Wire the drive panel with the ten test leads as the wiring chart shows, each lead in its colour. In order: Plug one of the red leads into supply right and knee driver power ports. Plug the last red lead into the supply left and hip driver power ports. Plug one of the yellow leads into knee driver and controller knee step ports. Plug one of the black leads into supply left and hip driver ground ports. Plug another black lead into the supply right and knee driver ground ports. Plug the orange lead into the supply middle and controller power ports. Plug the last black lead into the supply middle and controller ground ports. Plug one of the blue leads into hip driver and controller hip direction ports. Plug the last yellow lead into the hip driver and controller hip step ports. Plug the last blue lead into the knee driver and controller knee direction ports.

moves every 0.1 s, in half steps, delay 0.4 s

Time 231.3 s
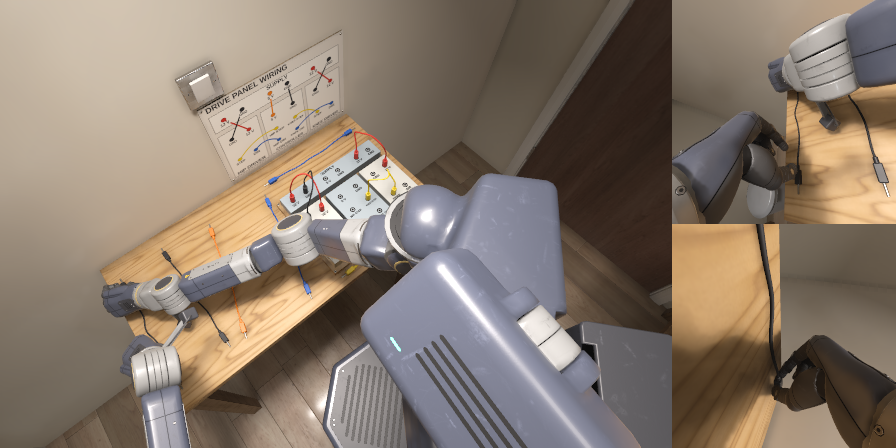C563 R355740324449558564422500438004t515532625i516559626m507544575r490540566l478539559e472694336 L397722280504600494590494456011t515471625i515435625m507456574r490460566l479461560e440676195

R504500503t503518493i504482492
R506492503498502498500m500500497r500500497l501500497e495490505
R509484506495504495500t502518494i503480492m500500497r500500497l500500498
R515478509491508492500t502517494m500500497r500500497l500500498
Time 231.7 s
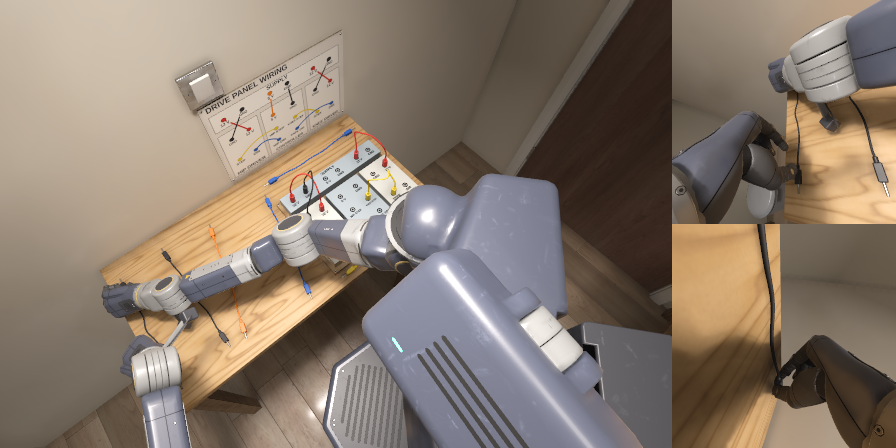C563 R355740324449558564422499438002t515534625i516557627m507544574r490540566l478539559e472694336 L397722280504600494590494456011t515471625i515435625m507456574r490460566l479461560e440676195

R522472514486512489500t503512496i498485494m500500497r500500497l500500498 L502500498498500502500
R529474519478516486500t505507498i495490496m500500497r500500497l501501498 L502500498496498501500
R535476520474516485500t507507498i495490496m500500497l500501498 L504502503491496505500
R535478520472518485500t507510497m500500497r500501498l500501498 L504506503484496507500
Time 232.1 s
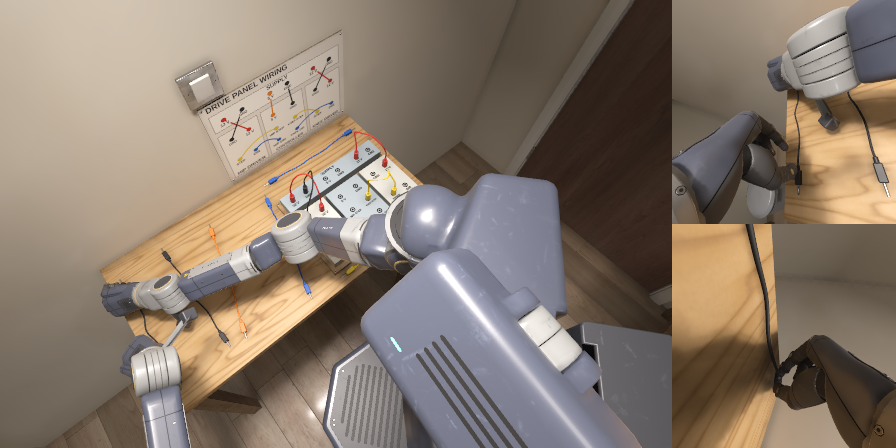C563 R355739324451560563421500439000t515536624i521557626m507544571r490540562l479539556e472692338 L397722280504600494590494456011t515471625i515435625m507456574r490460566l479461560e440676195

R535480520472518485500t505513496m500500497r500501498l500500498 L504510503478494510500
R537482519472518485500t502515496i502488496l500501498 L504512503471492513500
R538482517472518485500t501513496i502489496m500501498r499501498 L503512505469492515500e487478561
R538484517470518487500t500511497i502490497 L503512505469490515500
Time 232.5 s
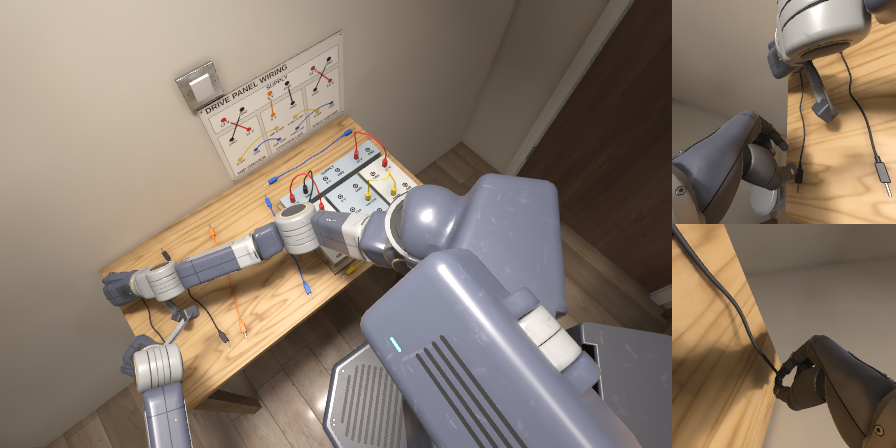C563 R361734328463573558415499448001t515534624i517556626m507544567r490540559l479540554e474692343 L397723280502600491591494458011t515471625i515435625m507456574r490460566l479461560e440676196

R538486517470520488500t500512496i502488496r499501499 L503512505469490515500
R540488515469520490500t499510497i501490497r500502499 L504514503469492515500
R540490513471518491500t500509498r500501500e519506518 L504514503469492515500
R541492511471518491500t500510497i501489496 L504514503471492515500
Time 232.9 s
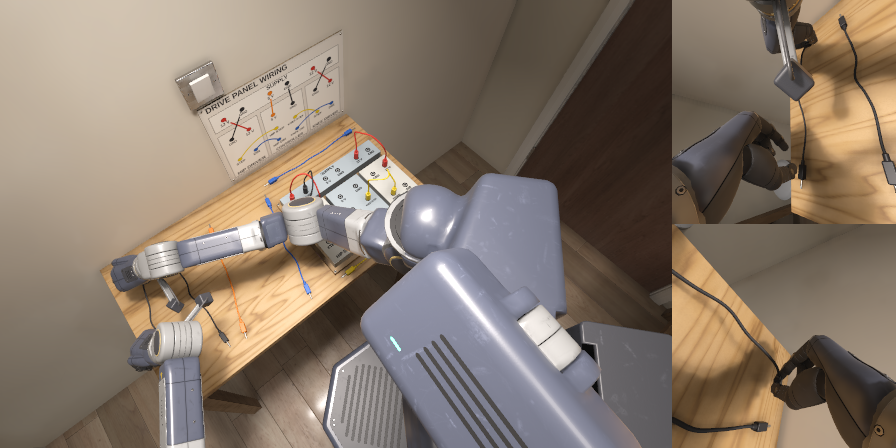C563 R370731332480587544408499460001t518535625i516557626m507544564r490541557l478541552e476692347 L397725280495596471593494464011t515471625i515435625m507456574r490460566l479461560e437672207

R541492509469518492500t501509497 L504510503476494512500
R541494509468518494500i502490497 L504508501482496509500
R541494507468518494500 L502504498491498506500
R542494505468518494500t500510497
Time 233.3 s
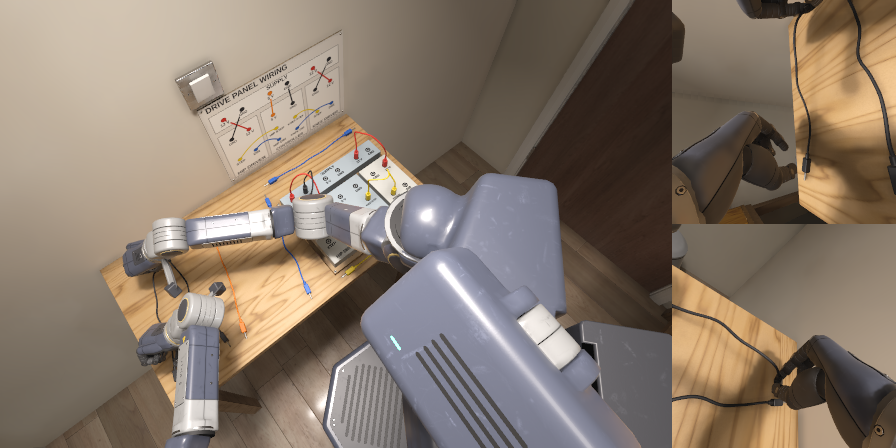C563 R378729335492596525404498474001t516535625i516557626m507545563r490543556l478542551e481694351 L397728280487585449596497472011t515471625i515435625m507456574r490460566l479461560e438671221

R542494505470518497500 L500498498500500500500
R542496503470518499500
R542500501468518498500
R545504500467518500500
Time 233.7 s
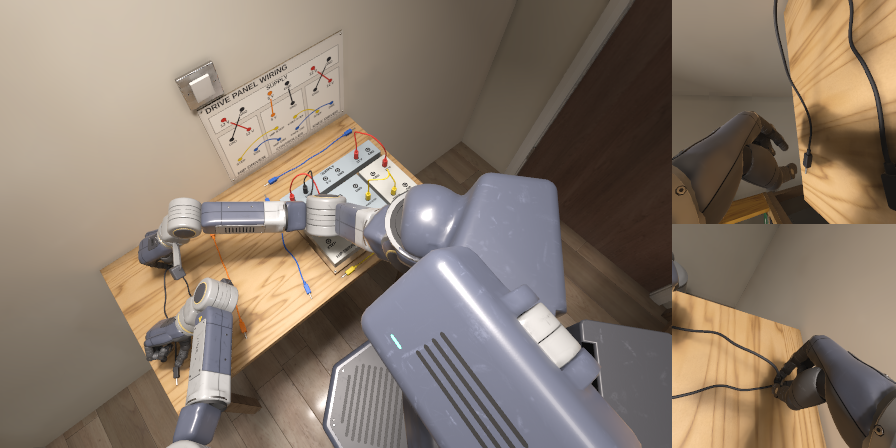C563 R387728336498600502401498488001t516535624i516557626m507545563r490543556l478542551e488699353 L398730280484576437597500475011t515471625i515435625m507456574r490460566l479461560e440671229

R545506498469518501500
R543510498469518503500
R541510495469518503500
R542510493471516503500e550530472
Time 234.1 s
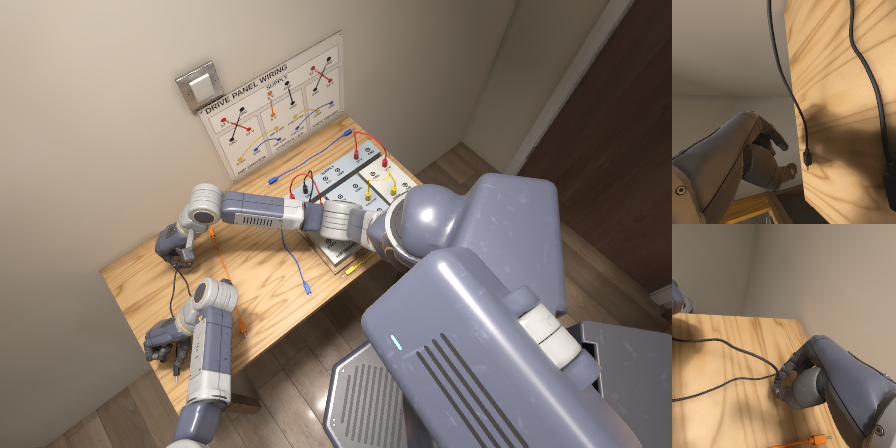C563 R395727336498598481400498500001t516535624i516557626m507545563r490543556l478542551e496706352 L397730280484576437597500475011t515471625i515435625m507456574r490460566l479461560e440671229

R536508494475514504500
R525506494481510503500
R515504497489506502500
R507500497
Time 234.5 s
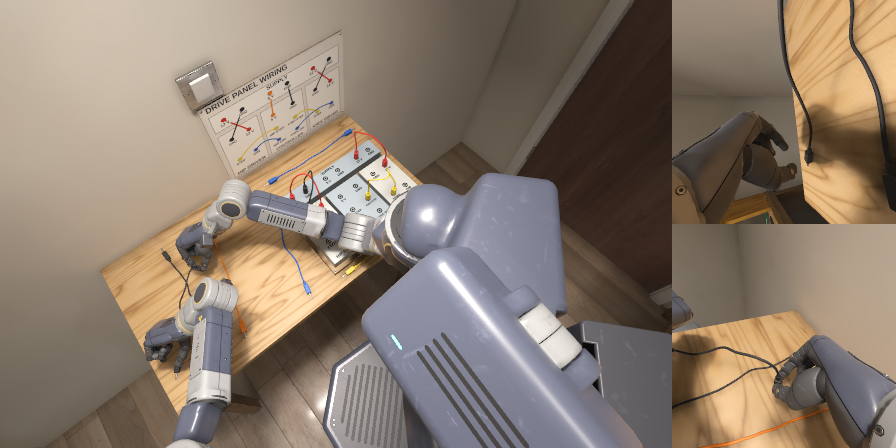C563 R406729335492590456401499517001t515535624i516557626m507545563r490543556l478542551e508714347 L397730280484576437597500475011t515471625i515435625m507456574r490460566l479461560e440671229

R502498498
hold
hold
hold
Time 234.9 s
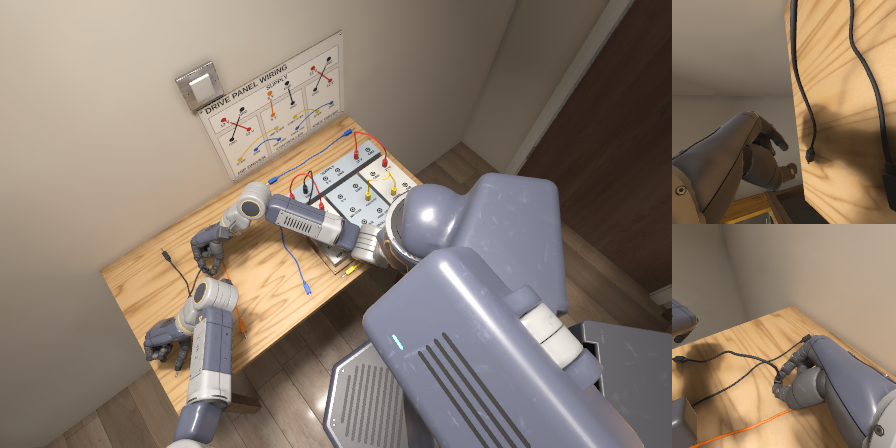C563 R411731334486582445403500525001t515535624i516557626m507545563r490543556l478542551e515718341 L397730280484576437597500475011t515471625i515435625m507456574r490460566l479461560e440671229

hold
R503500496
L503500496
hold
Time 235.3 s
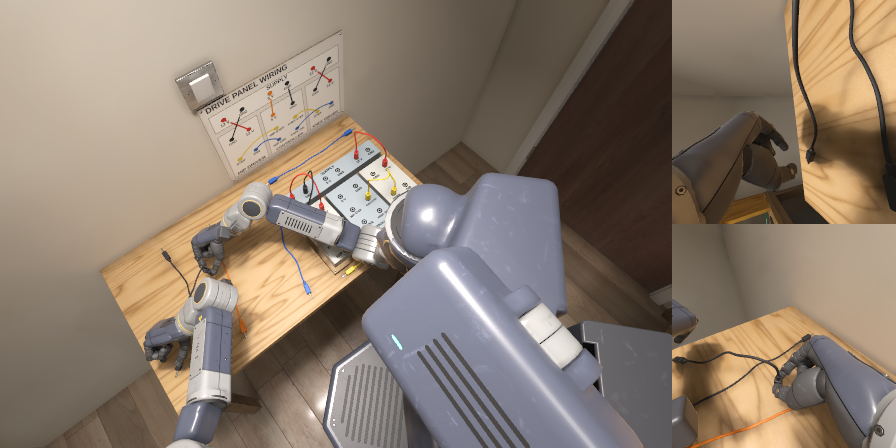C563 R411730334486582445403500525001t515535624i516557626m507545563r490543556l478542551e515718341 L397730280484576437597500475011t515471625i515435625m507456574r490460566l479461560e440671229

hold
L500498498
hold
L504504501500498500500
L508512503502496500500
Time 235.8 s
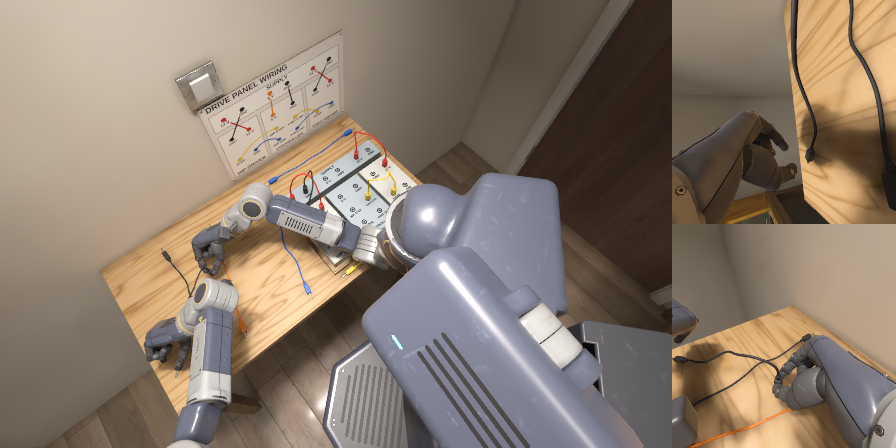C563 R411731334486582445403500525001t515535624i516557626m507545563r490543556l478542551e515718341 L398730280484576437597500475011t515471625i515435625m507456574r490460566l479461560e440671229

L509522506502496498500
L508530503502496498500
L504530501
L502524498t500495500i500503500
L503518496i500504500e501500506
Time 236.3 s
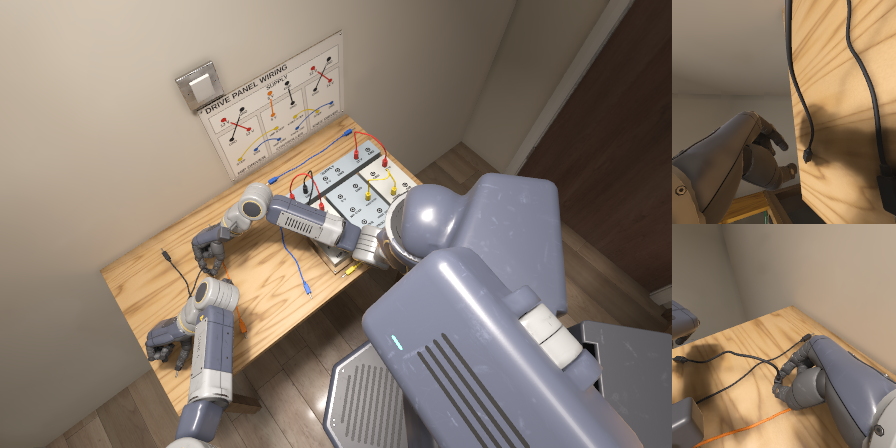C563 R411731334486582445403500525001t515535624i516557626m507545563r490543556l478542551e515718341 L398731280485576437597500477011t515471625i515435625m507456574r490460566l479461560e440672230

L500510498t500495500e501498506
Rt502509498i501489496 L500502498t499495500i500504500
L502500498500500500500t500495500i501504500
Lt500495500i501504500
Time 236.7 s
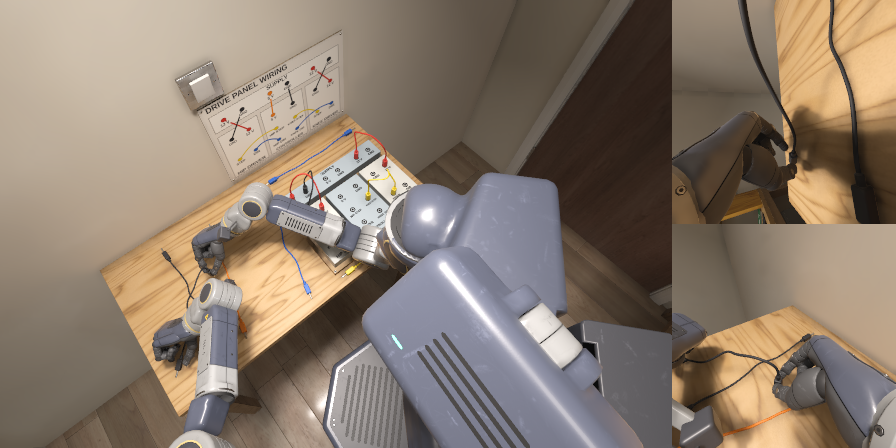C563 R411731334486582445403500525001t515535624i516557626m507545563r490543556l478542551e515718341 L399738281486577437598500479010t515470625i515435625m507456574r490460566l479461560e442675232

Lt500497499i500502499
Lt501491497i501508497m500500498r500500498l500500498
R501496496 L502496498t501485494i502514495m500500497r500500497l500500497
R501490496 L502486498t502483493i503516494l501500497
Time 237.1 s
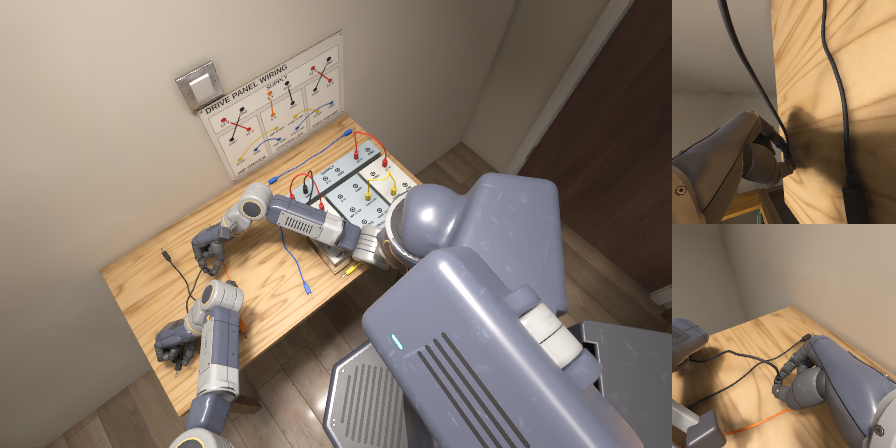C563 R411731334486582445403500525001t516534625i516556626m507545563r490543556l478542551e515718341 L399739281486577437598500478002t515465625i515439625m507456574r490460566l479461560e442675233

R501480496 L502472498504502499500i503516494m500500497r500500497l501500497
R502464498500498500500 L508454503511504494500t502485494m500500497r500500497
R506452501500496500500 L514442513518506489500m500500497l500500498
R514450511500494500500 L525440529524508488500i502516494m500500497r500500497l500500498
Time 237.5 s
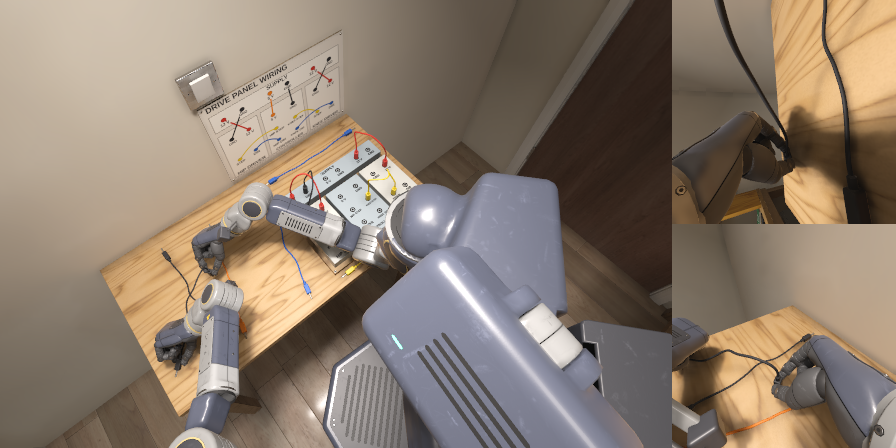C563 R411731334486582445403500525002t516534625i516556626m507545563r490543556l478542551e515718341 L399739281486577437598500478000t515463624i516440625m507456573r490460564l479461558e442675233

R525452521500494500500 L535444543529510487500e489480482
R533458530500494500500 L543448554531510485500m500500497r500499497l500499498e494484491
R536460537500494500500t500511497i501491497 L548452559531510483500e498492500
R536462539500492500500 L550454560529510483500t502485495m500500497r500499498l500499498e499494504
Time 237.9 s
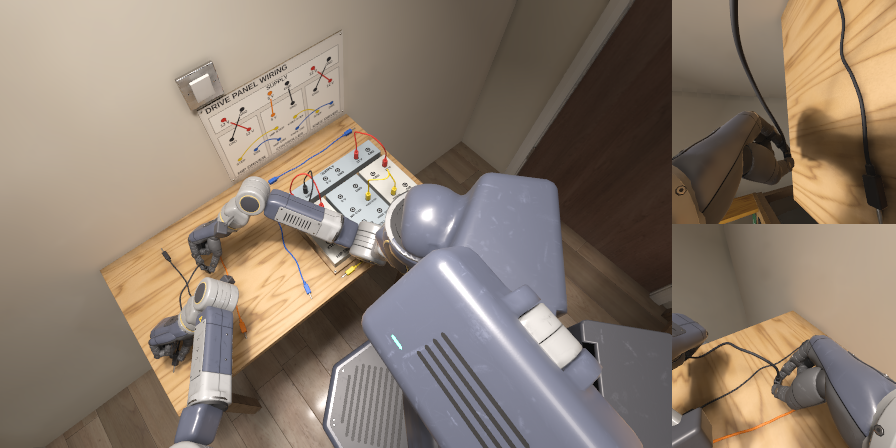C563 R412724334487582444403500523002t516534625i516556626m507545563r490543556l478542551e513717343 L400730283488582444597497475000t515462624i516440625m507456569r490460561l479461555e439672228

R536464537500492500500 L550456560529512483500
R538462537500494500500 L550456562531512485500
R538462537500494500500 L548456559531510485500m500499498r500499499l500499499
R538462537500494498500 L548456559531510483500
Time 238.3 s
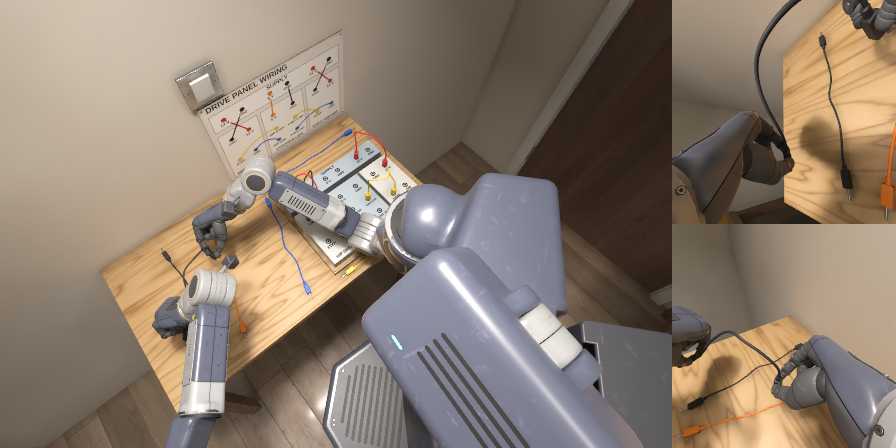C563 R418714340489582444402500519002t516534625i516556626m507545563r490543556l478542551e513715348 L409719296494593465594494467000t515462624i516441625m507456566r490459558l479460553e438668225

R536462537498494498500 L550458560531510483500e504504511
R536462537498494500500 L550458560531512485500r499499499e504504511
R538464537500492500500 L548456559531512485500e506508513
R538462537500492500500 L549458557531510483500e507512516
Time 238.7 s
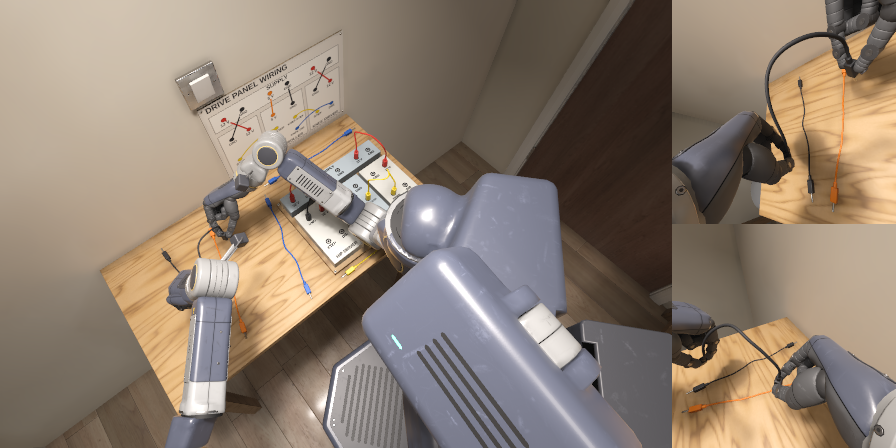C563 R425708348491582443401500515001t515534625i516556626m507545563r490543556l478542551e514712353 L419711309502599484591492458000t515462624i516441625m507456564r490459557l478459552e438669227

R536462537500494500500e508472534 L548458559531510483500e509512516
R536462537500494500500 L548460559531510485500e511512520
R536462535500494500500e514468535 L548460559531510485500e511514520
R536464535500494500500e527462541 L547460557531510485500
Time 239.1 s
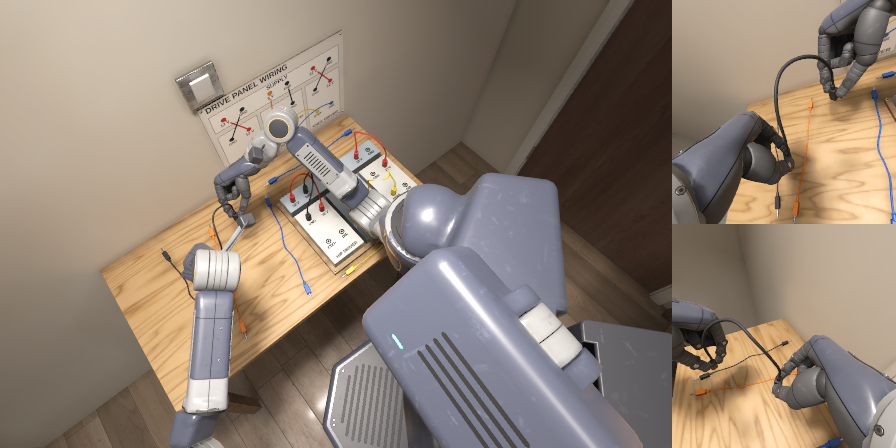C563 R434699358495582443400500510001t515534625i516556626m507545563r490543556l478542551e515708359 L431701325515598510585492448000t515462624i516441625m507455563r490458556l478458551e439670230

R533466532500494500500e533458542 L543462552529510487500
R526474525e527466531 L534472539522508490500
R518482513500498500500e517478519 L522482524514506492500
R508490503 L510490510507502497500
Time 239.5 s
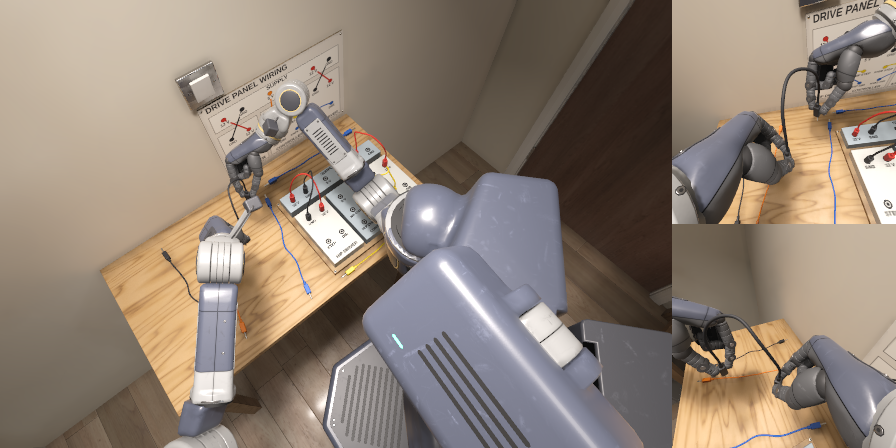C563 R442691367497582442400500505001t515534625i516556626m507545563r490543556l478542551e517702367 L442691340528591530580495440000t515462624i516441625m507455563r490458556l478458551e442672234

R502496498 L504496501504500499500
hold
hold
hold
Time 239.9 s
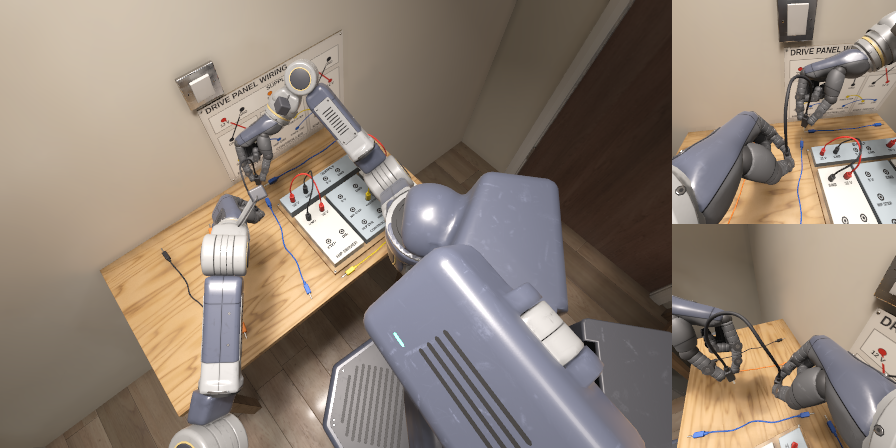C563 R447685372499582442400500502001t515534625i516556626m507545563r490543556l478542551e523695373 L449685349537583542576499435000t515462624i516441625m507455563r490458556l478458551e444674238

hold
hold
B496496500
B488490500
R506498501 B479483500
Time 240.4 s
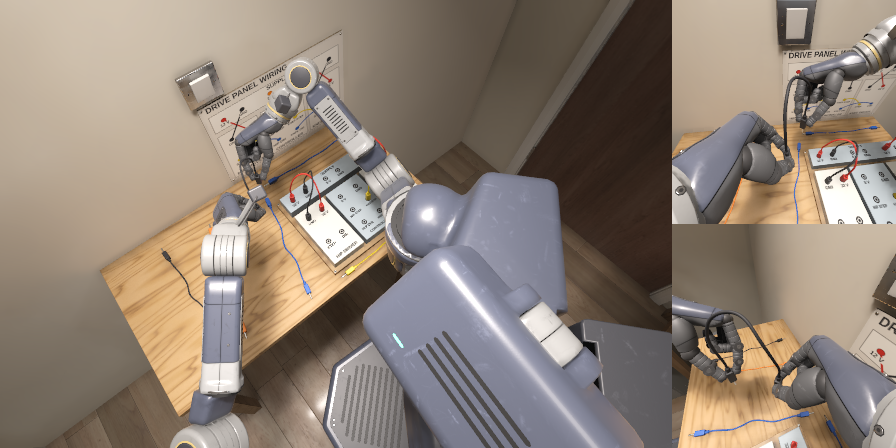C563 R448685373499582442400500502001t515534625i516556626m507545563r490543556l478542551e524695374 L450685350538582544576500434000t515462624i516441625m507455563r490458556l478458551e444675238

B472476499
B465470499
B459465499
B455461499
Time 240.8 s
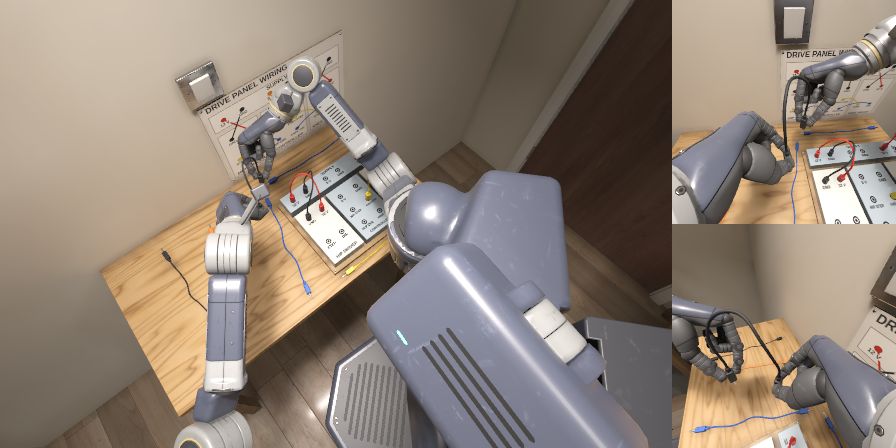C563 R450685374500582442400501502001t515534625i516556626m507545563r490543556l478542551e526695375 L453685352539581544576499435000t515462624i516441625m507455563r490458556l478458551e446675239

B452459499
B450458499
B450458499
B451458499
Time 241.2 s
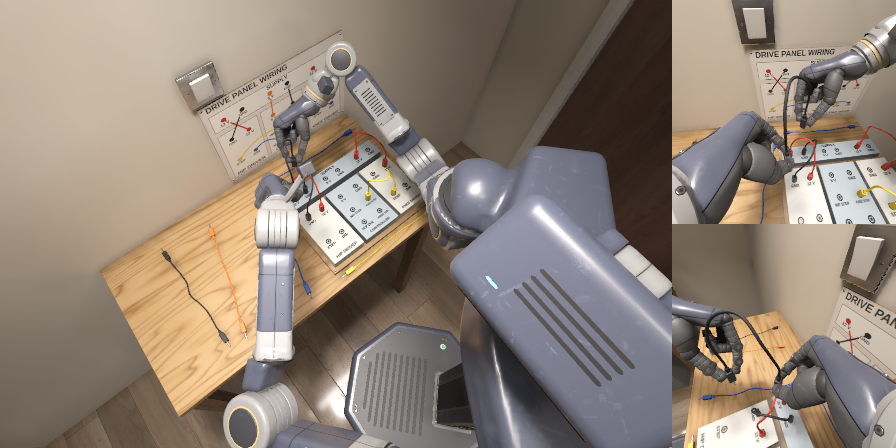C563 R470685386499582442400500502001t515534625i516556626m507545563r490543556l478542551e544695385 L473685363538582543575500434000t515462624i516441625m507455563r490458556l478458551e463675249

B454461499
B458465499
B464469499
L497498495500500500500 B470474500
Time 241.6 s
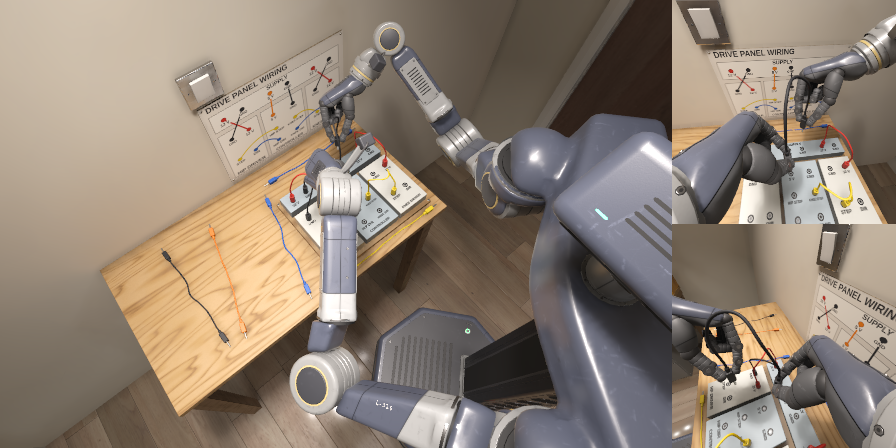C563 R496685400499582442400500502001t515534625i516556626m507545563r490543556l478542551e569695399 L498685378538582543575500434000t515462624i516441625m507455563r490458556l478458551e488675263

B478481500
L499500496 B486488500
B494495499
hold
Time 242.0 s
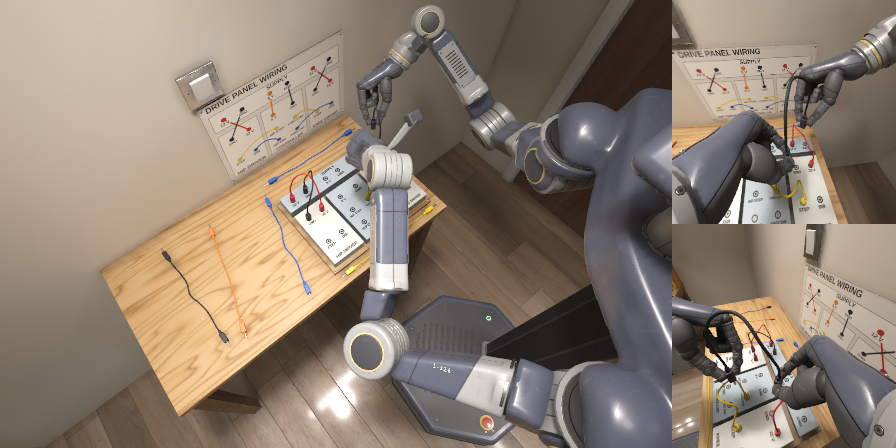C563 R517685412498582442400500503001t515534625i516556626m507545563r490543556l478542551e590695411 L519685389538582543575500434000t515462624i516441625m507455563r490458556l478458551e509675275

hold
hold
hold
hold
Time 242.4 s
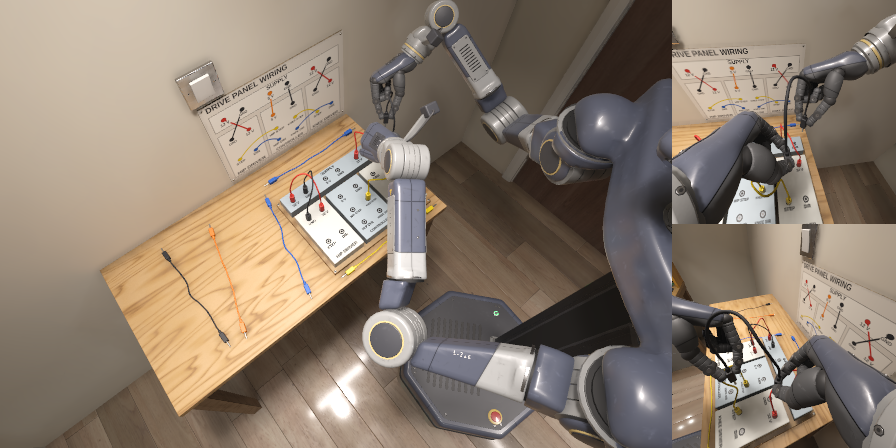C563 R523685415498582442400500503001t515534625i516556626m507545563r490543556l478542551e598695415 L525685393538582543575500434000t515462624i516441625m507455563r490458556l478458551e517675280

hold
hold
hold
hold
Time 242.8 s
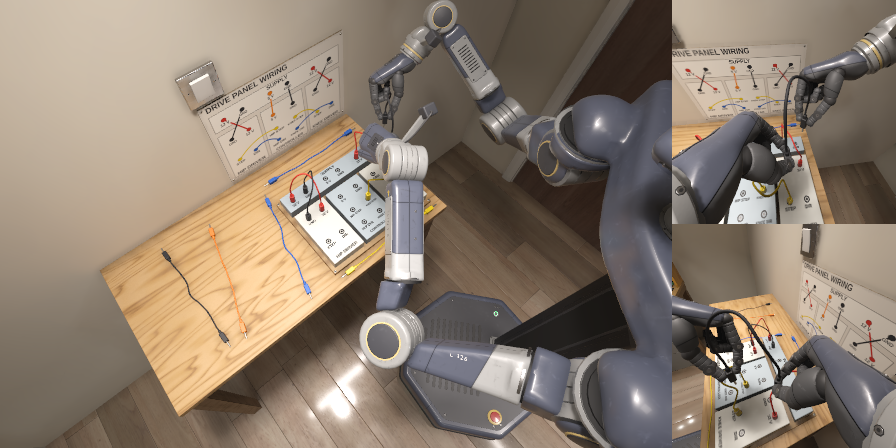C563 R522685415498582442400500503001t515534625i516556626m507545563r490543556l478542551e598695415 L524685392538582543575499434000t515462624i516441625m507455563r490458556l478458551e517675280

hold
R502506502 L502506502
R497518508 L497518508500500502500
R489538516502500500500 L489538514497500504500
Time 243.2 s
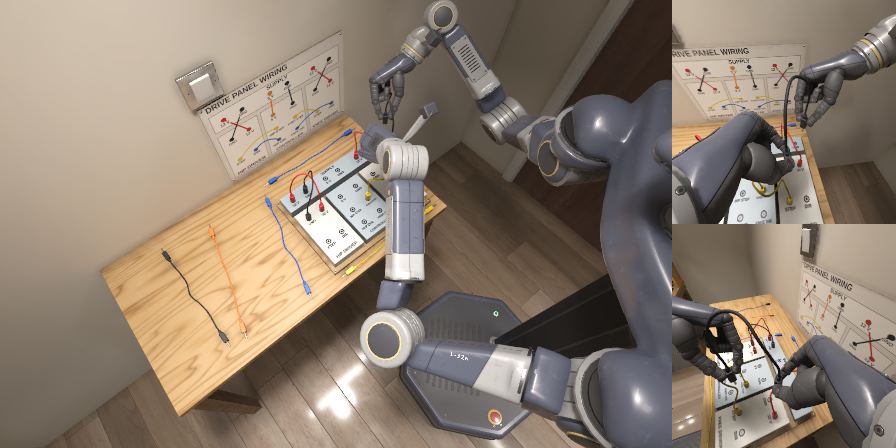C563 R522685415498582442400500503001t515534625i516556626m507545563r490543556l478542551e598695415 L524685392538582543575500434000t515462624i516441625m507455563r490458556l478458551e517675280

R482556523504500501500 L484556522497500504500
R479570529504500501500 L481570527497500504500
R477578528504500501500t501512496i502489496 L483578529497500506500
R479582525506500503500t501514496i502487496 L483582527497500506500e517514519
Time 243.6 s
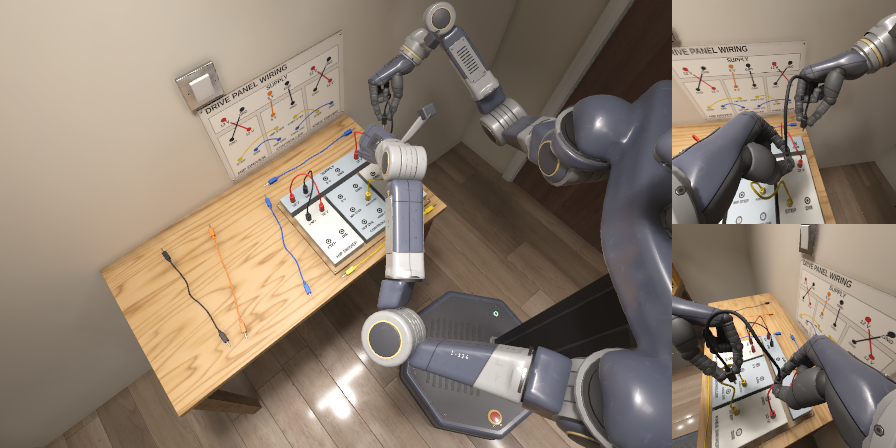C563 R522687416498582442400500503001t515534625i516556626m507545563r490543556l478542551e598695415 L524687393538582543575500434000t515462624i516441625m507455563r490458556l478458551e518676281

R486580522t502515495i503485495 L486580520497500506500e515512517
R491568515504502501500t502517494i503483493 L492566513
R495552505t502518493i503481492 L495552505500498502500
R498534500t502516494i502483493 L500534500
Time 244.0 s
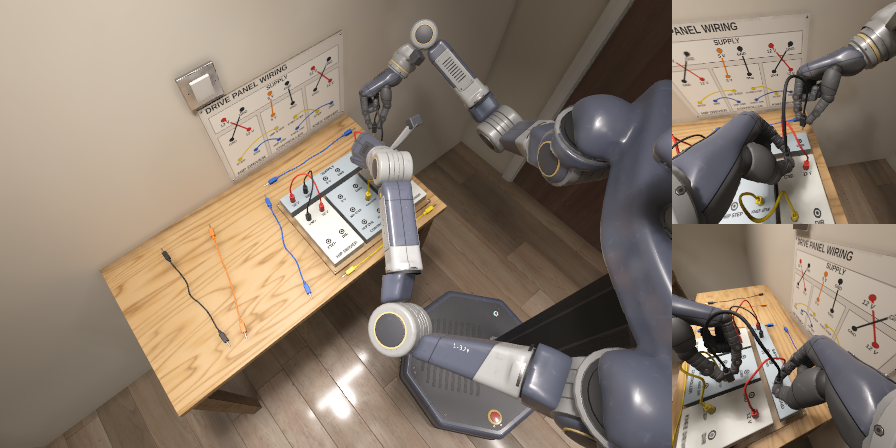C563 R516704423498583444400500502001t515534625i516556626m507545563r490543556l478542551e597698412 L519704400535585540574500433000t515462624i516441625m507455563r490458556l478458551e521680284

R500518498502500500500t502511497i502489496m500500499r500501499 L500518498
Rt502509498i502491497r500501500
R502500498m499500500 L500500498500500502500
Rm500500501
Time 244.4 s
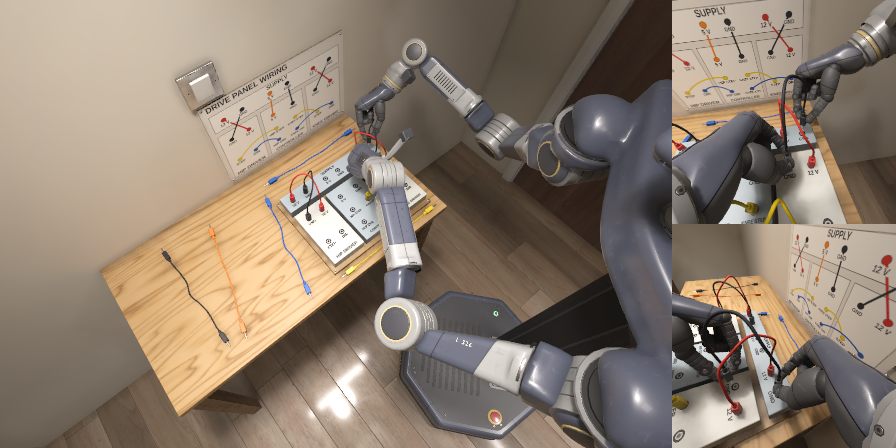C563 R514718426497584446400499503001t515535625i516556626m507545563r490543556l478542551e597702409 L517717403534586539575500433000t515462624i516441625m507455563r490458556l478458551e524683287

Ri501491497 L503498496
hold
hold
hold
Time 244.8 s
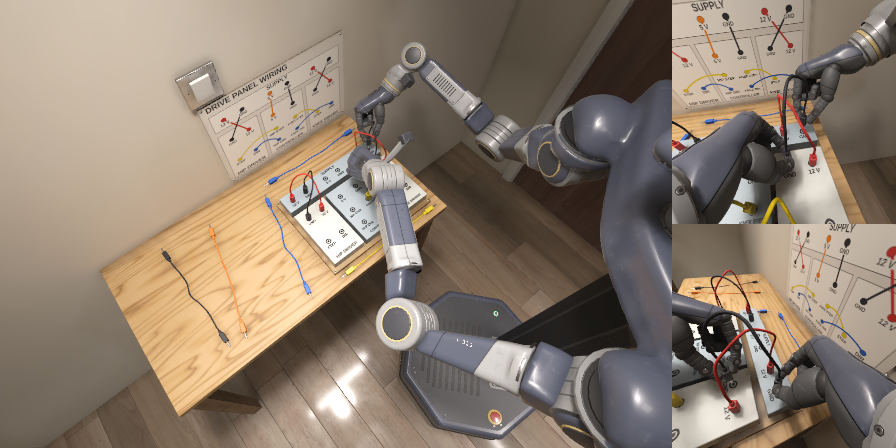C563 R514720427497584446400499503001t515534625i517556626m506545563r490543556l478542551e597703408 L517720403533586538575501434000t515462624i516441625m507455563r490458556l478458551e525684287

Lt503485495r500499500
R500496498
hold
hold
